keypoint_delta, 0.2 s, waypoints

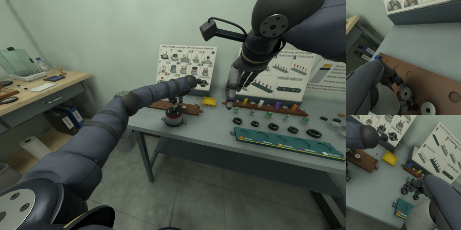R 179 179 321, 0 100 0, 37 0 93, 96, tips 15 -12 123, 21 106 124, 4 106 125, -13 107 122, -28 104 102. L 23 422 625, -1 100 0, 67 1 -75, 10, tips 15 -30 124, 15 -64 125, 7 -45 63, -10 -43 56, -22 -42 51. Camera 449, 0 62 78, 100 0 0

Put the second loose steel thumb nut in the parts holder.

R499500500500500501501500500 L500500500493499508507499493t499500500i500501500m500500500r500500500l501501500
